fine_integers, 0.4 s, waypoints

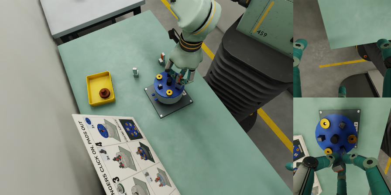R 439 -155 180, 8 -1 -100, -63 78 -6, 9, tips 0 -15 146, 8 4 143, -13 6 146. L 486 304 217, 0 0 -100, 0 -100 0, 142, tips 0 82 147, 71 -41 147, -71 -41 147. Base. Camera 731 3 689, -28 -34 -90, -68 73 -6
43869,-15516,17990,-10279,28940,-551,898,0,-1465,14606,756,414,14323,-1279,617,14581,48647,30407,21730,-31410,-16,27,14210,0,8201,14657,7110,-4104,14653,-7109,-4104,14653,0,0,0

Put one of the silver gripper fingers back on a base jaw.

43909,-15542,16816,-10278,28939,-565,0,0,-231,14009,460,112,14123,-433,-630,13878,48661,30391,21727,-31405,-16,37,14210,0,8202,14656,7110,-4104,14653,-7109,-4104,14653,8,5,0
